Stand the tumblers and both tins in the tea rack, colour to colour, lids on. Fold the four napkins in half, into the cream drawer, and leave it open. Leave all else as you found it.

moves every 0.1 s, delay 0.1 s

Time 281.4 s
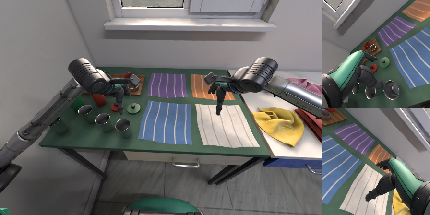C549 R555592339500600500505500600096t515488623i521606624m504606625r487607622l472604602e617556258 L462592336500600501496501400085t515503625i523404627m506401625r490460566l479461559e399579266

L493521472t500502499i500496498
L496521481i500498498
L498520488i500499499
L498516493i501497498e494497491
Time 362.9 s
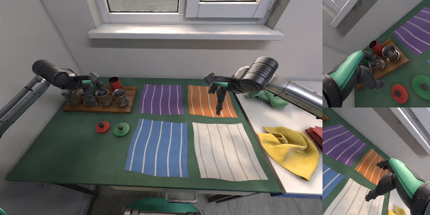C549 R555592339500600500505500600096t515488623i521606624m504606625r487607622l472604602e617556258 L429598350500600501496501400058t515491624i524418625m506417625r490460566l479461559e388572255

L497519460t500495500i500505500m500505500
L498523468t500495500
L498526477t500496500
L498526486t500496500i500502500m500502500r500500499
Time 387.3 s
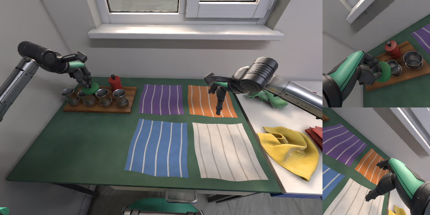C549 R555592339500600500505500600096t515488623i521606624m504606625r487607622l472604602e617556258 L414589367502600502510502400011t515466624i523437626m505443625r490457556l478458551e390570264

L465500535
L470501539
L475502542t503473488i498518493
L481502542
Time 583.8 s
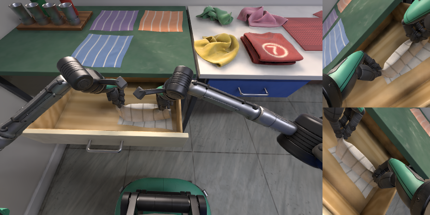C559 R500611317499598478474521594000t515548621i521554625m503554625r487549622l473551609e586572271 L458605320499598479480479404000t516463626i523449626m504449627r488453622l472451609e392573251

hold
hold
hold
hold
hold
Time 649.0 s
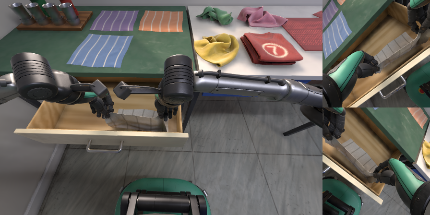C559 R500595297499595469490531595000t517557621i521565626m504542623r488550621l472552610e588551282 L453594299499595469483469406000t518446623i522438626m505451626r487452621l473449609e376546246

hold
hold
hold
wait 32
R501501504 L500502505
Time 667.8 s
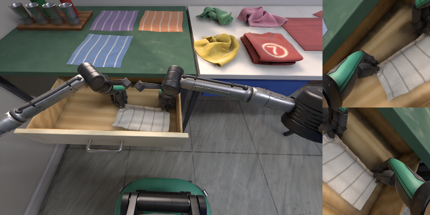C559 R502623323499594466490534594000t517557621i521565626m504542623r488550621l472552610e583559281 L454622327498594465483465408000t518446622i522438626m505451626r487452621l473449609e391566260

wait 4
Rt500513493
Rt499504497i500488496m500504500r500503501l500503500 Lt499492496i499510497m500503497r500496501l499497500
Rt498488502i500492498m500512502r500508501l500507500 Lt498509501i499505499m499494499r500491501l500494500
Rt499483502i500496499m500514501r500508500l500509500 Lt498515501i499502499m499488500r501492500l500489500
Rt497476503i500497500m500515502r500508499l500506499 Lt497521502i499501500m500487500r500492499l500493500
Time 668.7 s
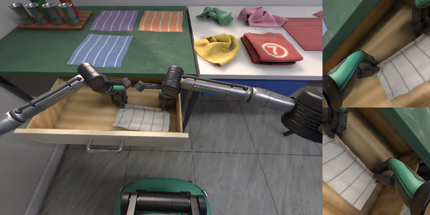C559 R502623323499594466490534594000t518555621i521564626m504546623r487553622l472555610e583559281 L454622327498594465483465408000t518448622i522438626m504450625r487447622l472446609e391566260

Rt496477502m500514502r500506500l500506500 Lt497520501m500490500r500494500l500494500
Rt498489501m500507501 Lt499509501m500497500
Rt500498500m500502501 Lt500502500
Rt500499500i500504500m500502500r500504500l500504500 Lt500501500i500497500m500498500r500496500l500496500
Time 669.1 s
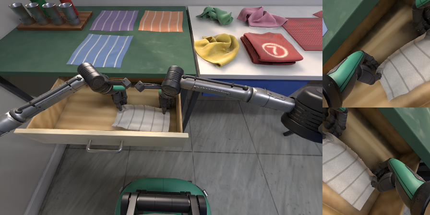C559 R502623323499594466490534594018t515530624i521561626m504563625r488562622l472563609e583559281 L454622327498594465483465408017t515470624i521439626m504437625r488439622l472437609e391565260

R500499500t500495500i500507500m500505500r500507500l500507500 L500499501t500505500i500493500m500494500r500493500l500493500
R500498501t500498500i500503500m500502500r500503500l500503500 Lt500502500i500497500m500498500r500497500l500497500
R500497501t500494500i500506500m500506500r500506500l501506500 L500498501t500506500i500494500m500495500r500494500l500494500
R500496501t500494500i500506500m500506500r500506500l501506500 L500497500t500506500i500494500m500494500r500494500l500494500
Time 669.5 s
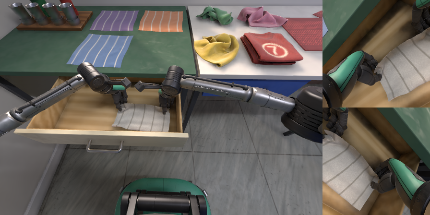C559 R502623323499594466490534594025t515527624i521566626m504567625r487567622l472569610e583559281 L454622328498594465483465408024t515472624i521434626m504433625r487433622l472431609e391565260

hold
L501498500
R501499500
hold
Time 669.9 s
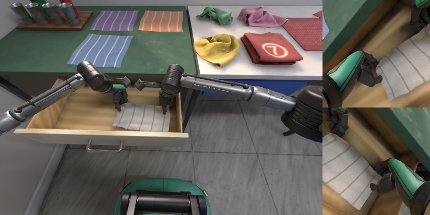C559 R502622323499594466490534594036t515521624i521572626m504572625r487573622l473575610e583559281 L454621328498594465483466408035t515478624i521428626m504428625r487427622l472426609e391565260

hold
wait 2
R500501500t500501500i500499500m500499500r500495500l500496500 L500501500t500499500i500501500m500501500r500504500l500504500
R500502500t501506500i499497500r500494500l500494500 L500502499t501494499i500504499r500506500l500506500
R500503500t500502500i500497500m500498500r500498500l500500499 L500503499t500498500i500503500m500502500r500502500l500501500
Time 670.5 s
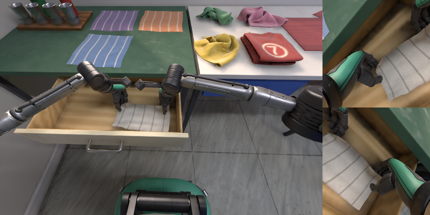C559 R502622324499594466490534594035t515522624i521572626m504572625r487570622l473572610e583559281 L454622328498594465483466408034t515478624i521429626m504428625r487429622l472428609e391565260

R500502500t500506500i500493500m500493500r500495500l500497500 L499502499t500494500i500507500m500507500r500505500l500504500
R500502500t500504500m500489500r500494500l500495500 L500502500t500492500i500504500m500511500r500506500l500505500
R500502500i500494500m500495500l500495500 Lt500497500i500505500m500505500
R500502499t500504500i500494500m500495500r500494500l500495500 L500501501t500497500i500505500m500505500r500506500l501506500
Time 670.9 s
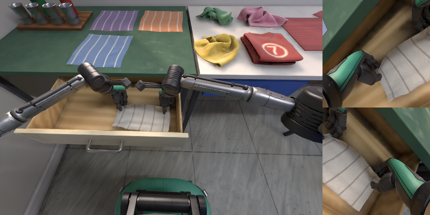C559 R502623324499594466490534594021t515528624i521565626m504563625r487564622l473567609e583559281 L454623328498594465483465408019t515470624i521435625m504437625r487436622l472434609e391566260

Ri500494500m500495500r500494500l500495500 L499501500t500498500i500505500m500505500r500506500l501506500
Rt500504500i500494500l500495500 Lt500497500i500506500l500506500
R500500500t500504500m500496500l500495500 Lt500496500m500504500
Rt500504500 Lt500496500i500503500
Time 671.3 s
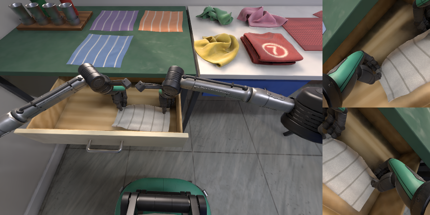C559 R502623324499594466490534594010t515533624i521557626m504558625r487557622l472561609e583559281 L454623328498594465483465408009t515467624i521442626m504442626r487443622l472441610e391566260

Rt500504500i500494500m500495500r500494500l500495500 Lt500496500i500506500m500505500r500506500l500506500
Rt500504500i500494500m500495500l500494500 Lt500496500m500506500
Rt500505500i500492498m500495500r500494500l500494500 Lt500496500i500507499m500506499r500506500l501506500
Rt500505500i500494498m500494500r500494500l500494500 Lt500496500i500506498m500506499r500506499l501505500
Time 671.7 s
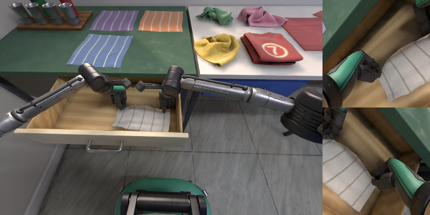C559 R502624324499594466490534594000t515537624i521552626m504553626r487552622l472555610e583559281 L454623328498594465483465408000t515462624i521447626m504448626r487448622l472447610e391566260

Rt500505500m500494500l500495500 Lt500496500i500505499m500505500
Rt500506500 Lt500494500
Rt500508499 Lt500494500r500501500
Rt501511496i499495498m501496497 Lt500493499
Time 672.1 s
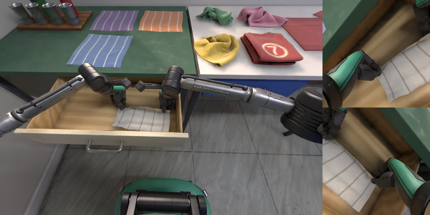C559 R502623324499594466490534594000t515539626i522550626m504549627r487547622l472549610e583559281 L454623328498594465483465408000t515460625i521450626m504453626r487453621l473451610e391566260

Rt502520492i498490496m501493496 Lt501492498m500502499
Rt503526488i498486494m501491495 Lt502484494i499509497m501505498
Ri498486494 Lt503477489i498513494m501507496
Lt503476489i498515494
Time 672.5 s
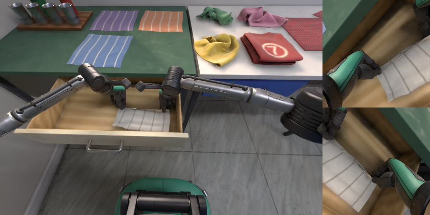C559 R502623324499594466490534594000t516543624i522550626m504547625r487547622l472549610e583559281 L454623328498594465483465408000t514457625i521450626m504453626r487453621l473451610e391566260

hold
Rt503522490
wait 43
R500498500 L500496500t504478490i501515494
R500496500 L500493500t503484493i501512495m501503497r500498500l500499500
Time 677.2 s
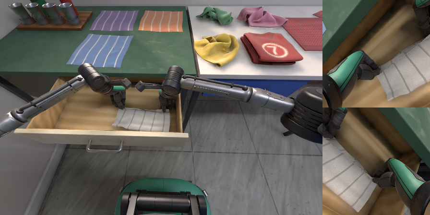C559 R502623324499594466490534594000t514543624i519551626m504546625r487547622l472549610e583559281 L454623328498594465483465408000t514457624i518449626m504453625r487453621l473451610e391566260

R500494500 L500490501t502498498i503501498m500493500r500492500l499494500
R500493500 L500490500t502501500i503498500m500495500r500495500l500497499
R501493501 L501491499t501507501i501494500m500491501r500491500l500492500
R501492502 L501493498t501504501i501497500m500496500r500496500l500495500
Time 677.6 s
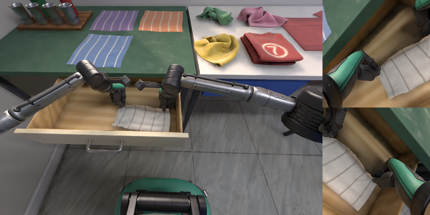C559 R502622324499594466490534594000t514543624i519551626m504546625r487547622l472549610e583559281 L454620328498594465483466408000t514458624i520447625m504449625r487448621l472447609e391565260

R500493501 L500494498t501508500i501493500m500492500r500492500l500493500
R499494500 L500496498t500511500i501489500m500489500r500490500l501492500
Lt500516500i500485500m500486500r500485500l500488500
R500498500 L500499499t500516500i500485500m500485500l499484500
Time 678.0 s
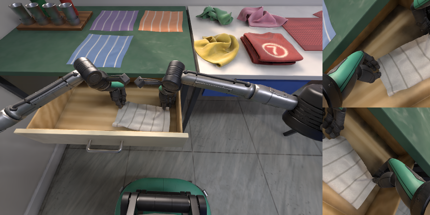C559 R502619324499594466490534594000t514543624i519551626m504546625r487547622l472549610e583558282 L454618327498594465483466408013t515467624i521439625m504439625r487438621l473438609e391564260

Lr500490500l500488500
Ll500492500
hold
hold
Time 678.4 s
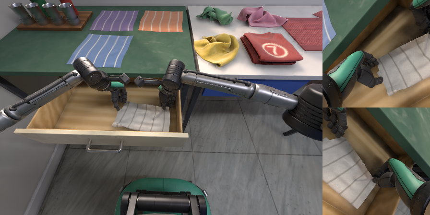C559 R502619324499594466490534594000t514543624i519551626m504546625r487547622l472549610e583558282 L454617327498594465483466408043t515482624i521424625m504424625r487424621l472422609e390564260

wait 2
L500499500501500500500i500499500r500499500
L500497501503500499500t500501500m500499500l500499500
L499496501505501499500
L499495502506502499500t500501500i500499500m500498500r500499500l500499500
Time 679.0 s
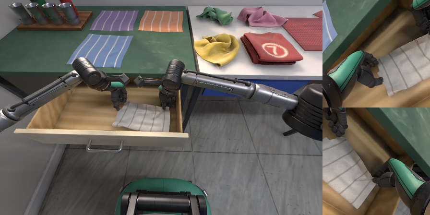C559 R502619324499594466490534594000t514543624i519551626m504546625r487547622l472549610e583558282 L454617327499595468483468407045t515483624i521423625m504423625r487423621l472421609e390564260

L499496502506502499500t500501500l500499500
L500497503506501499500t500501500i500498500r500498500l500498500
L500499503506501499500t500501500
L500499503506501499500t500502500m500499500
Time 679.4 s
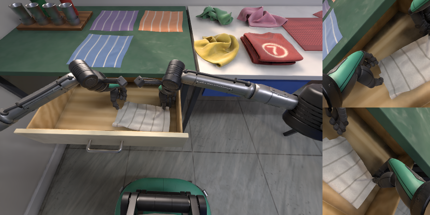C559 R502619324499594466490534594000t514543624i519551626m504546625r487547622l472549610e583558282 L454616329499597476480476405047t515484624i521422625m504422625r487421621l472419610e388563258

L501500503506501499500
L501502504506501500500t500502500i500498500m500498500r500499500l500499500
L502503504506501500500
L503504504506502500500m500498500r500498500l500498500
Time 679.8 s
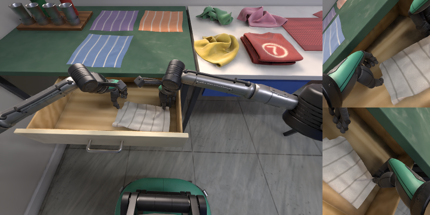C559 R502619324499594466490534594000t514543624i519551626m504546625r487547622l472549610e583558282 L454617331500599485478485404051t515486624i521420625m504420625r487420621l472418610e387563256

L503504505507502499500t500501500
L503504505507501499500
L501503503505500500500
L501502502503500500500
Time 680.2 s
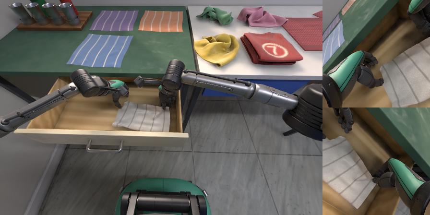C559 R502619324499594466490534594000t514543624i519551626m504546625r487547622l472549610e583558282 L455618333500600493477493403053t515487624i521420625m504419625r487419621l472416610e387564254

hold
hold
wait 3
L501502499m500501500l501501500
L501505498t500498500i500501500m500502500r500502500l501502500
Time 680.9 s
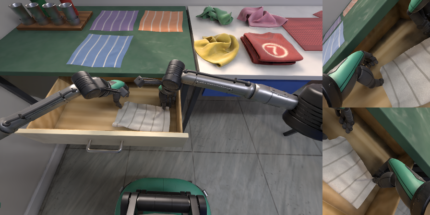C559 R502619324499594466490534594000t514543624i519551626m504546625r487547622l472549610e583558282 L455618333500600495476495403053t515487624i521420625m504419625r487419621l472416610e387564254

L502509498500499500500t500495500i499502500m500501500
L503511498t500498500m500502500e502502501
L503512497500498500500t500496500i500503500r500502500l500502500
L503511498t501491499i500505500m500504500
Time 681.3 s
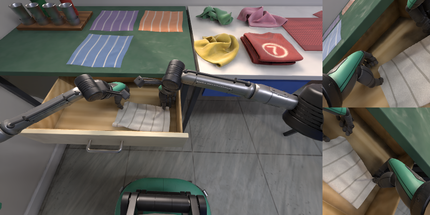C559 R502619324499594466490534594000t514543624i519551626m504546625r487547622l472549610e583558282 L456622333500600494477495403048t515484625i521421625m504420625r487420621l473418609e387565254

L502509498t500499500i500501500m500501500
L501505499t500503500
L500502500
hold
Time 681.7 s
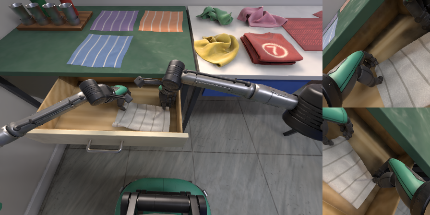C559 R502619324499594466490534594000t514543624i519551626m504546625r487547622l472549610e583558282 L457625332500600495479495402043t515481624i521423625m504423625r487422621l473420609e388566254

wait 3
L500500499
L500501499
hold
L500502500
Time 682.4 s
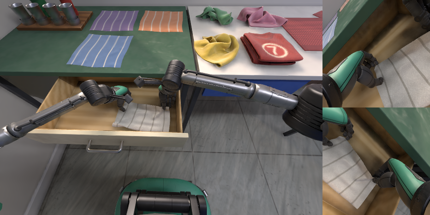C559 R502619324499594466490534594000t514543624i519551626m504546625r487547622l472549610e583558282 L457626332500600495479495402046t515483624i521423625m504423625r487422621l473420609e388567254

hold
Lm501500500
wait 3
L500501499501500500500
L500502498502500500500t500497500i500502500m500502500r500502500l500501500
L500502497t500496500m500501500r500506500l500506500
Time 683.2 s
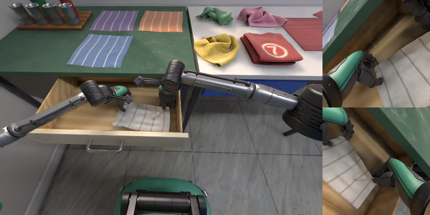C559 R502619324499594466490534594000t514543624i519551626m504546625r487547622l472549610e583558282 L457626332500600496479496402045t515484624i521423625m505423625r487422621l473420609e388567254

L499502496t501489499i500506500m500502500r500506500l500506500
L499501496t501481496i500511498m500505499r500505500l500505500
L499501496t502478495i500513498m500507499r500504500l500504500
L499501495t501483495i500511498m500507499r500504500l500505500
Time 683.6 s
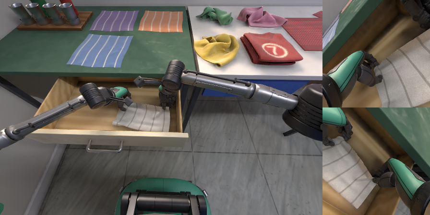C559 R502619324499594466490534594000t514543624i519551626m504546625r487547622l472549610e583558282 L457626331501600497479497402030t516472623i521429625m505426625r487428621l473426609e387567252

L499500495t501490497i500508499m500506499r500505500l500505500
L499500496t500494498i500506499m500506499r500506500l500506500
L499500497t500496499i500505499m500505499r500505500l500505500
Lt500497500m500504500r500504500l500504500
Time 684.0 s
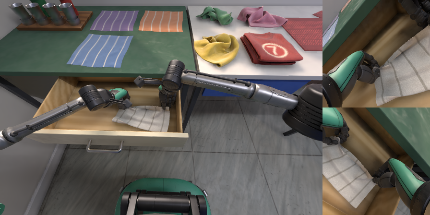C559 R502619324499594466490534594000t514543624i519551626m504546625r487547622l472549610e583558282 L456627329500600497479497402003t517456619i521440623m505435623r487434621l472432610e387566251

Lt500499501r500503500l500503500
Lt499502502i500502500m500501501r500503500l500503500
Lt499505502i500501500r500503500l500503500
Lt499506502i500500501
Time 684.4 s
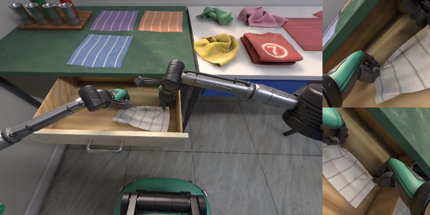C559 R502619324499594466490534594000t514543624i519551626m504546625r487547622l472549610e583558282 L456626329500600497479497402002t517457620i521441623m505438624r487439621l472437610e386566251

Lt499506502i500499501m499500501r500502500l500502500
Lt500505502i500498501m499499501
Lt500504502
Lr500501500l500501500
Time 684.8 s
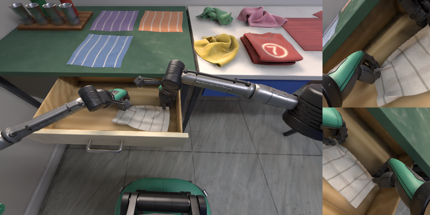C559 R502619324499594466490534594000t514543624i519551626m504546625r487547622l472549610e583558282 L456626329500600497479497402008t515463623i521441624m504439624r487442621l472440610e386566251

hold
Lm500500501r500501500
Lt500500499i500501500m500501500
L500500499t500499500r500501500l500501500
L500500498t500494498i500504499m500502499
L500499498t501487496i500507498m500504499
Lt502483493i500510497m501505498
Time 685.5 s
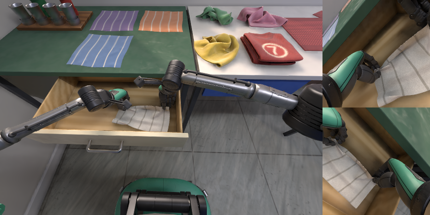C559 R502619324499594466490534594000t514543624i519551626m504546625r487547622l472549610e583558282 L456626329500600497479497402001t516458622i521443624m504440624r487444621l472442610e386566251

Lr500501500
Lm500503499l500501500
Lt501488495
L500499500t501487495i499509497m500504499r500501500
Ll501501500
Li499510497r500501500
Lt502486494m500505498r500501500l500502500
Lr500501500
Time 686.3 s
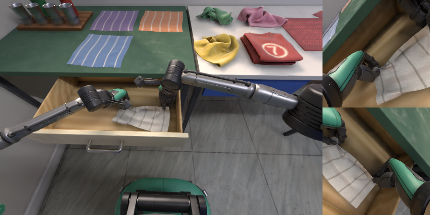C559 R502619324499594466490534594000t514543624i519551626m504546625r487547622l472549610e583558282 L456626329500600497479497402000t516457622i522444625m504443624r487446621l472445610e386566251

Li499511496m500505499r500501500
Lr500501500
Lt502485494
Lr500501500l500501500
Lm501505498
Lt502484493i499512496r500501500
hold
Lm500506498
Lr500501500
L500499499l501501500
L500497499499499500500
L500496499498499500500t502483493
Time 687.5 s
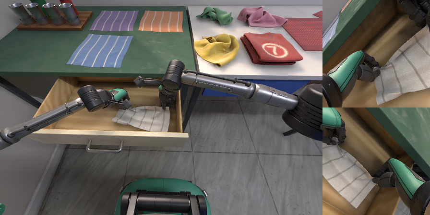C559 R502619324499594466490534594000t514543624i519551626m504546625r487547622l472549610e583558282 L456626328500600497479497402000t516457622i522444625m504443625r487449621l472446610e386566251

L500494500497500500500
L499494500496500500500
L498494499496500500500i498512495m500506497
L499494498496500500500r500501500
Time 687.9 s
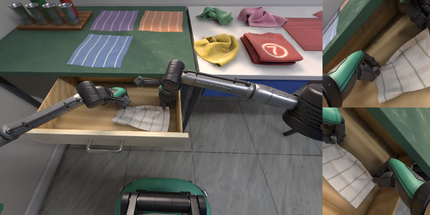C559 R502619324499594466490534594000t514543624i519551626m504546625r487547622l472549610e583558282 L456624328500600492479492402000t516457623i522444625m504443625r487449621l473447609e386565252

L499494499497500501500
L500493499497500501500i499513495
L499494498496500500500
L499494498496500500500
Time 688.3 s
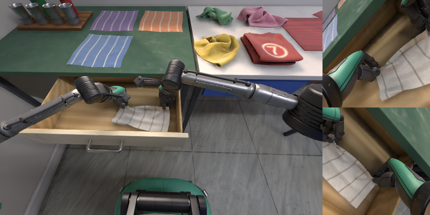C559 R502619324499594466490534594000t514543624i519551626m504546625r487547622l472549610e583558282 L456621327499599488480488403000t515457623i521444625m504443625r487450621l473447609e386564253

L499494499496500500500
L500493499496500500500
L499494498496500500500
L499495498497500501500
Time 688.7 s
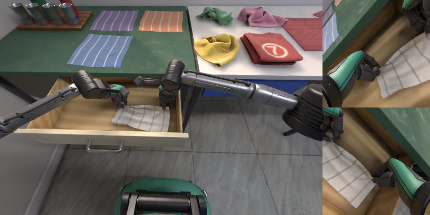C559 R502619324499594466490534594000t514543624i519551626m504546625r487547622l472549610e583558282 L455619326500598481480482404000t515457623i521444625m504444625r487450621l473447609e387563255

L499496499498500500500
L500497500498500500500
hold
hold
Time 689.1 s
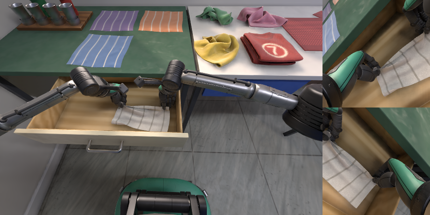C559 R502619324499594466490534594000t514543624i519551626m504546625r487547622l472549610e583558282 L455618326499598479480479404000t516457623i521444625m504444625r487450621l473447609e387563255

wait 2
R500496498 L499498498
R500493496 L499495497
R500488494 L499490495499500500500
R500485492 L499487494498500500500
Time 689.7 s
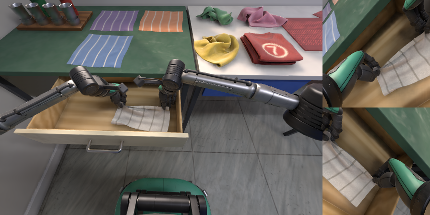C559 R502617323499594466490534594000t514543624i519551626m504546625r487547622l472549610e584558282 L455617326499598479480479404000t516457623i521444625m504444625r487450621l473447609e386563255

R499483491e504492502 L499487493497500500500
R499484491499499500500 L499488492497500500500
R499485490 L500488491
R500485489 L500488490498500500500
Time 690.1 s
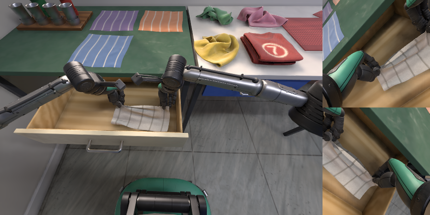C559 R502611320499594466490534594000t514543624i519551626m504546625r487547622l472549610e585555282 L454612323499597475480476405000t516457623i521444625m504444625r487450621l473447609e385561255

R501486487 L500488489497500500500
R500487487 L499488489
R499488486 L499489488498500500500
R499488486 L499491487498500501500
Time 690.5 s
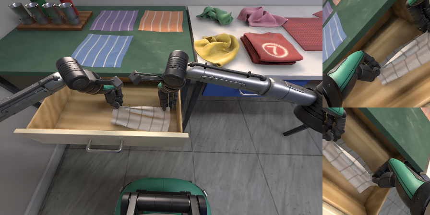C559 R502606315499594466489534593000t514543624i519551626m504546625r487547622l472549610e587553282 L454607318499596473480473406000t516457623i521444625m504444625r487450621l473447609e384558254

R500489485 L500492486497500500500
R500490484 L500492485497500500500
R500491484 L500493485
R500491484 L500494485498500500500
